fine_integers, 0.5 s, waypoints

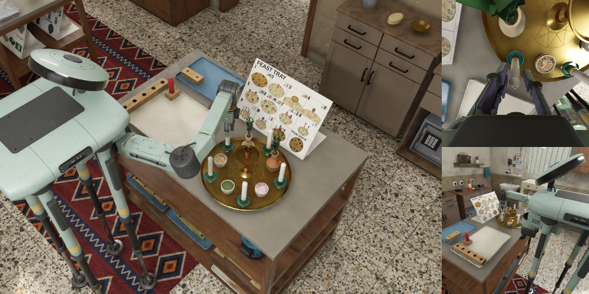R 635 -244 932, 0 0 -100, -87 -49 0, 31. Base. Camera -315 -1086 2377, 46 43 -78, 69 -73 1
63501,-24357,93192,-27101,15804,-6,3096,0,0,0

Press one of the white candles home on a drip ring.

65022,-26307,105096,-26590,16711,-21,3048,-3,-14,0
